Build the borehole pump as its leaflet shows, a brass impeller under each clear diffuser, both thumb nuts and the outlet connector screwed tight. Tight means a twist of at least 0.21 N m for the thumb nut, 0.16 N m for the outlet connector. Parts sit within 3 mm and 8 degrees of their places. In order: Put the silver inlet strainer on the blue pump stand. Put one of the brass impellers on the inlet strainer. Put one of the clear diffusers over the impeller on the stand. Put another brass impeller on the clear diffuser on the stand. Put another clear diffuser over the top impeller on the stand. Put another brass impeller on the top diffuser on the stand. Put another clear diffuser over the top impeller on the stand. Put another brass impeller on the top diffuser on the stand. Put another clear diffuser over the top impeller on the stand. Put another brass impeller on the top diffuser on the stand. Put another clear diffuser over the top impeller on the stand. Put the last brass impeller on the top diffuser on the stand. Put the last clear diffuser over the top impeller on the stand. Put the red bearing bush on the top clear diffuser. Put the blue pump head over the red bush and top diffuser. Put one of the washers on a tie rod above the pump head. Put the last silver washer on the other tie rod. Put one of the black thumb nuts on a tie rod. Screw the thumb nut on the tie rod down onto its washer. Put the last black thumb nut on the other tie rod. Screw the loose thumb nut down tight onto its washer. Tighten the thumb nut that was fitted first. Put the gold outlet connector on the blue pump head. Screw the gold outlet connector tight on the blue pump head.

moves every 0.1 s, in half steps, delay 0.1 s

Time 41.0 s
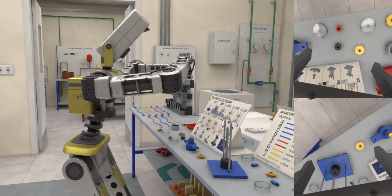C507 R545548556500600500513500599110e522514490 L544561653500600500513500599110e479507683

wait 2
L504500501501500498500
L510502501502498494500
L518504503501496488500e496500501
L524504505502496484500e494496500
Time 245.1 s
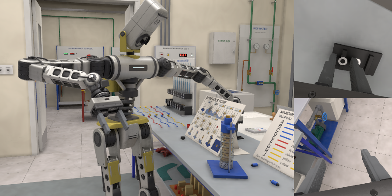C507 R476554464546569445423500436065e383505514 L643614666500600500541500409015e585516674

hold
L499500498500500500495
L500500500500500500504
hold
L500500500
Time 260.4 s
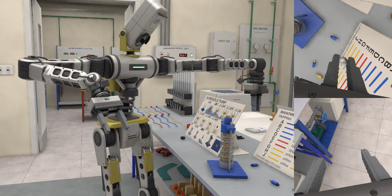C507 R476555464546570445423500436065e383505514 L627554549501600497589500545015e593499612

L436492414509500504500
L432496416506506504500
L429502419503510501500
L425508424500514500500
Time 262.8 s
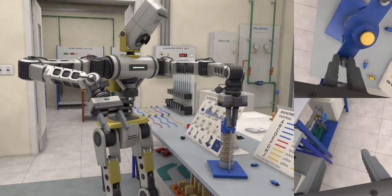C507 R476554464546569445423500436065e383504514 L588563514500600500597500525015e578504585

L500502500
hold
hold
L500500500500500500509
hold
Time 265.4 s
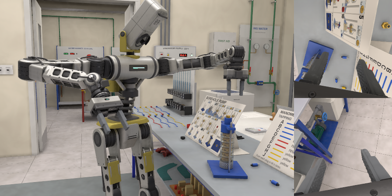C507 R476554464546569445423500436065e383505514 L614539585500600499600500507053e594497656

L528512612516508501500
L526514612514508502500
L524516612513508500500
L524520612515510499500
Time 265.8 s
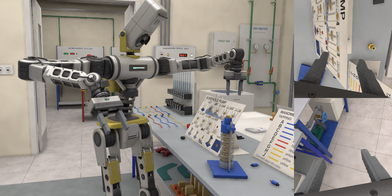C507 R476554464546569445423500436065e383505514 L620541610499600509600501502053e589501670

L521524611515512499500
L520526609513512500500
L518528610513512500500
L518532610515514499500
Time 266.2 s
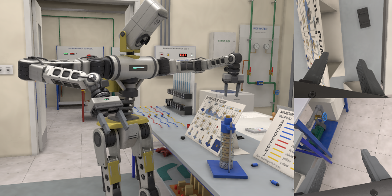C507 R476554464546569445423500436065e383505514 L625547634501598519600500493053e581504682

L517536608514514497500
L515538607513514498500e455514543
L512540606513516498500e454516542
L511542605512516496500
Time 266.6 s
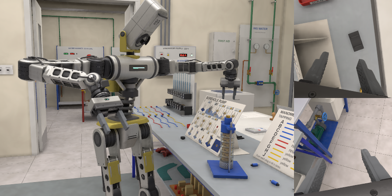C507 R476555464546569445423500436065e383505514 L628555658504596529598501482053e572507692

L510544603512516496500
L508546604512514496500
L506548603512514496500
L503550602509516495500e457504526
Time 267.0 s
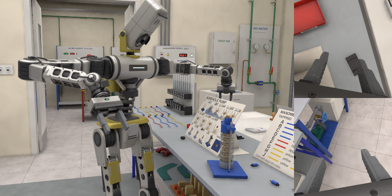C507 R476554464546569445423500436065e383505514 L630565681510593536596501471053e562507699

L499552599509516495500e460506523
L497554598509516495500e463506519
L495558595507516496500e465506516
L494560593507514496500
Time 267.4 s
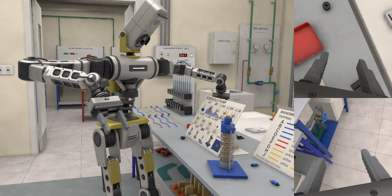C507 R476554464546569445423500436065e383504514 L630576702517590540591501459053e554508703

L491562592507514496500
L488562591504516495500
L488562591504516495500e483522506
L488562590504514495500
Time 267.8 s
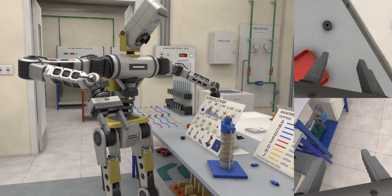C507 R476555464546570445423500436065e383504514 L628590723524587542586500449053e550510705

L489558584504514495500
L492552576504512495500
L495538556503510496500
L499524532502506499500
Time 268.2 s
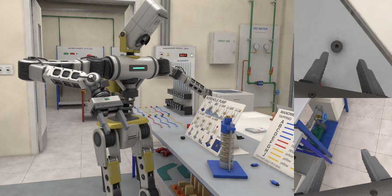C507 R476554464546569445423500436065e383505514 L625603741531585542581500441053e550516704

L498510514502502499500
hold
hold
hold
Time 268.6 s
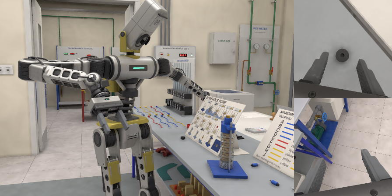C507 R476554464546569445423500436065e383505514 L625604744532585542579500439053e550517704

L505508504e500518496
L510516511e506532490
L514526515e511544483
L516532519e519552477
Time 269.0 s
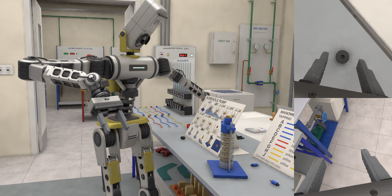C507 R476554464546569445423500436065e383505514 L626607745532585542580500439053e552523702

L511534512e517548476
L505528506e511538481
L501520502e504526487
L500512500e500516491
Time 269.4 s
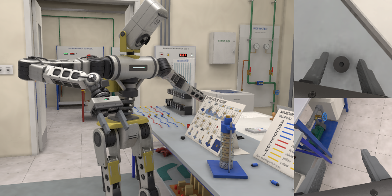C507 R476555464546570445423500436065e383505514 L629614748532585542579500439053e554532697

L500506500
hold
hold
L500500500500500500460
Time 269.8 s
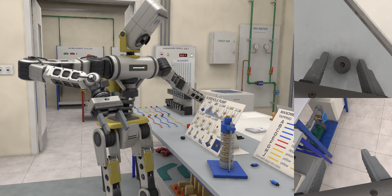C507 R476554464546569445423500436065e383505514 L628615748532585542580500439053e554533697

hold
hold
hold
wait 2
L500486500
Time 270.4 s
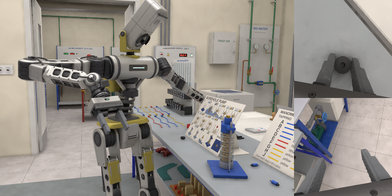C507 R476554464546569445423500436065e383505514 L628615748532585542579500439029e554533697

L499468498e484482517
L499450489500502500500e473468525
L499436476500504500500e465456532
L496428453500506500500
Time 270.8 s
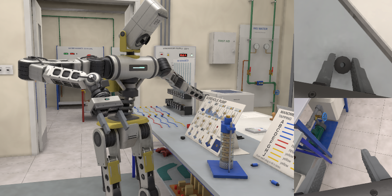C507 R476554464546569445423500436065e383505514 L628607746532585542579500438029e549526702

L495424433500510500500
L497422423500510500500
L496424421498510501500e465464516
L495426420498512501500e468470512
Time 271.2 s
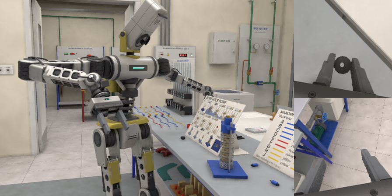C507 R476554464546569445423500436065e383505514 L627590731535585540575500433029e540516707

L496424421500512500500e478470509
L496424421500510500500e483474506
L495426420498510501500e487480505
L496426419498512501500e495480503
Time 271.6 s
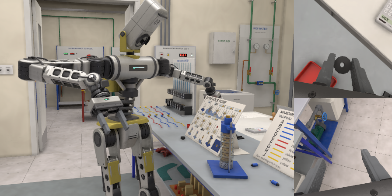C507 R476554464546569445423500436065e383505514 L626573714539584537569500427029e536510709

L496424421498512501500e504482500
L496424421498510501500e511482499
L495426420500510500500e519486497
Re500498500 L496428417500512500500e522490495
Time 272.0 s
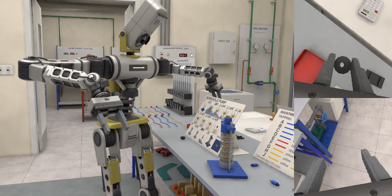C507 R476555464546570445423500436065e383505514 L625556697542585533562500422029e537506709

L495430415498512501500e530492493
L490440411498512501500e537490492
L486456402500514500500e545496486
L480472396500516500500e548500484
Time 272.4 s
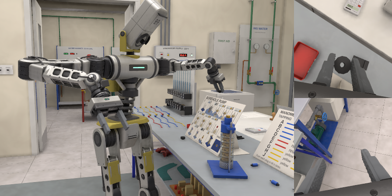C507 R476555464546570445423500436065e383505514 L623542678545585529555500416029e545504707

L477488395500514500500e553498482
L473500395500514500500e558496477
L472510393499516503500e563496470
L472514393499516503500e568498463
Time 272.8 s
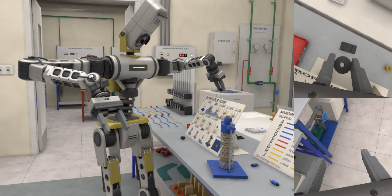C507 R476554464546569445423500436065e383505514 L618540654548584524545500411029e557504702

L470514394500514500500
L470512394500514500500
L470512394500514500500
L470512394498514501500
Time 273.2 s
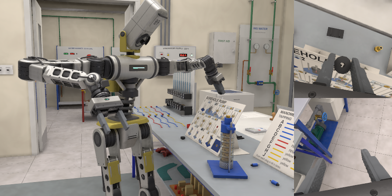C507 R476554464546569445423500436065e383505514 L611543631550585519535500406029e575503689

L472512393498516501500
L472512393500516500500
Re502500499 L470512394500514500500e562500397
L470512394500514500500
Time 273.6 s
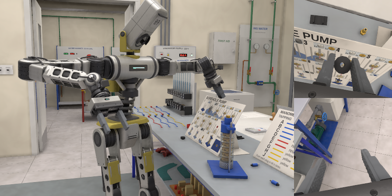C507 R476554464546569445423500436065e383505514 L605545607551585513524500403029e590504668

L470512394500516500500
L469514392498516501500
L469512392498516501500
L470512394500516500500e512494393
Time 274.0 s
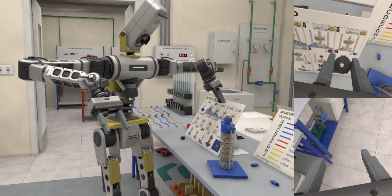C507 R476554464546569445423500436065e383505514 L598548584552585507513500401029e597505644

L470512394500514500500e501482396
L470512394497514499500e495490399
L468512395498516501500e485502404
L471510400498516501500e481504411
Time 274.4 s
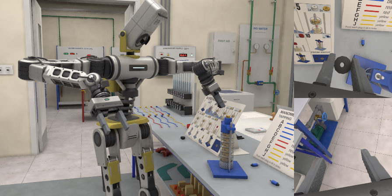C507 R476554464546569445423500436065e383504514 L592551561553585502502500400029e596503621

L474510410500514500500e478502422
L481508433500510500500
L488504459
L495500482497502499500
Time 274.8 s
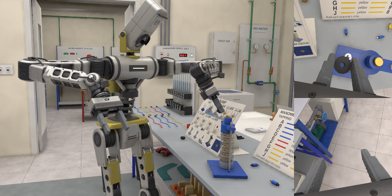C507 R476555464546570445423500436065e383505514 L587553543553585498494501400029e592503608

hold
hold
L513502500
L524506499
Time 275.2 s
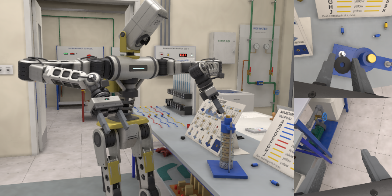C507 R476554464546569445423500436065e382505514 L587553542553585496493500400029e592503608

L529506499
L524506499
L515510499
L506516499
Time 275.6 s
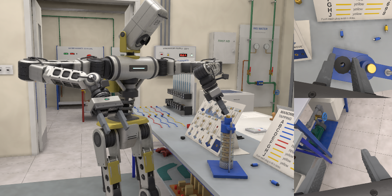C507 R476554464546569445423500436065e382505514 L592554542553585496493500400029e592504610

L500520500
L498520501
L498522501
L498526501
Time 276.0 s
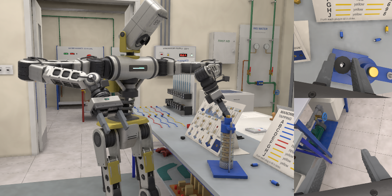C507 R476554464546569445423500436065e383505514 L593556542554584496493499400029e592505609

L502524499
hold
hold
hold
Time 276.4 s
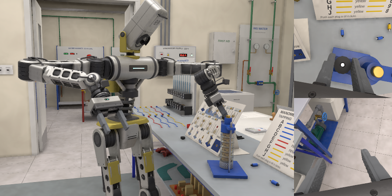C507 R476554464546569445423500436065e383505514 L592560542553585497493500400029e592507609

L502498499500500500515
L502498499500500500508
hold
hold
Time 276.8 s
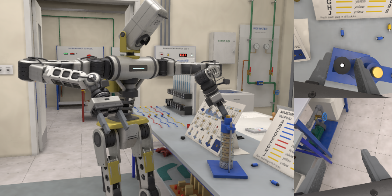C507 R476554464546569445423500436065e383505514 L592560542553585497493500400037e592507609

L498500501
L487498502
L470496502
L445492503
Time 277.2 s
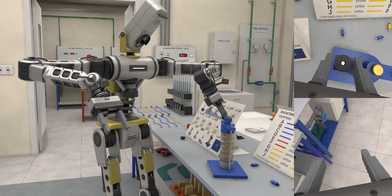C507 R476554464546569445423500436065e383505514 L589559542553585497493500400037e592507608

L430488504500500500505
L437488505500494500500e486484469
L454490506499488503497e488472472
Re502496499 L477494507500480504500e490470480
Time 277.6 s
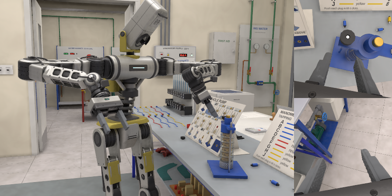C507 R476554464546569445423500436065e383504514 L577556543553585498497500400039e589503602

L495498507501472506500e494476488
Re498506501 L502498508499466507500e492470488
L504496507499464507500e490460489
L504494507499464507500e491468491
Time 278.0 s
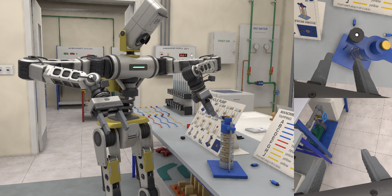C507 R476555464546570445423500436065e383505514 L576556545548587510521500402039e588497600

L502494508498464505500e491470491
L502496508498462505500e492476493
L503496505496462506500
L501496506496464506500
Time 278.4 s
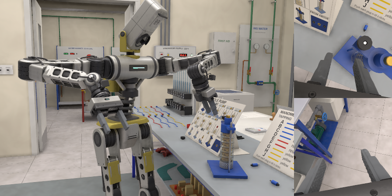C507 R476555464546569445423500436065e383505514 L577555546539590521548500412039e586492598

L502496508496464506500
L501496506496464506500
L503496505496464505500
L503496505496464505500
